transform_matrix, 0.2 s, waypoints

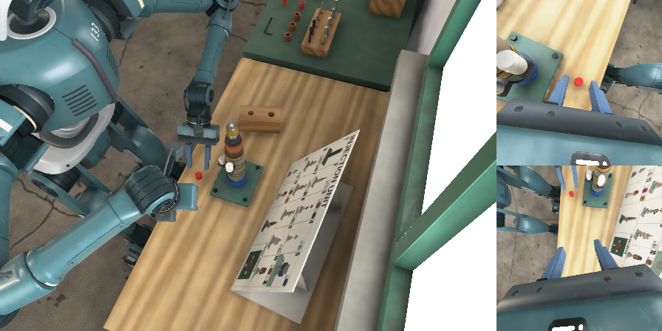R 399 -171 289, -12 32 -94, 94 34 0, 54. L 312 45 54, 13 -57 -81, -98 -21 0, 40. Base. Camera 682 -443 1032, -20 47 -86, 93 36 -2
right matrix: -0.320 0.940 -0.117 0.399 0.883 0.340 0.322 -0.171 0.343 0.000 -0.939 0.289; gripper: 0.054
left matrix: 0.171 -0.977 0.126 0.312 -0.790 -0.213 -0.575 0.045 0.589 -0.002 -0.808 0.054; gripper: 0.040
base: 0.000 0.000 0.000

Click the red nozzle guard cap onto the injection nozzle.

right matrix: -0.328 0.937 -0.119 0.399 0.880 0.349 0.323 -0.171 0.344 0.001 -0.939 0.289
left matrix: 0.177 -0.976 0.128 0.309 -0.789 -0.218 -0.574 0.039 0.588 0.001 -0.809 0.039
base: -0.001 0.000 0.000
